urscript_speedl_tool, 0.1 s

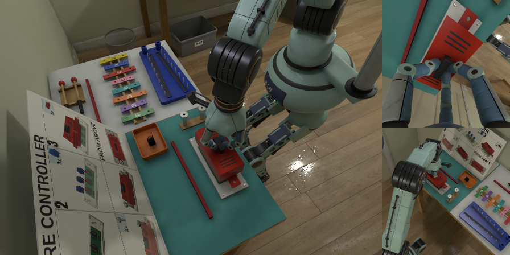R 71 517 331, 0 100 0, 89 0 46, 8, tips 0 -20 146, 5 4 145, -8 4 144. Camera 1420, -1 81 59, 100 1 0

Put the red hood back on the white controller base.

speedl(in_tool([-0.002, 0.000, 0.019, 0.00, 0.00, 0.00]), a=5)
rq_move(255)
set_thumb([0.000, 0.000, 0.000])
set_index([0.000, 0.000, 0.000])
set_middle([0.000, 0.000, 0.000])
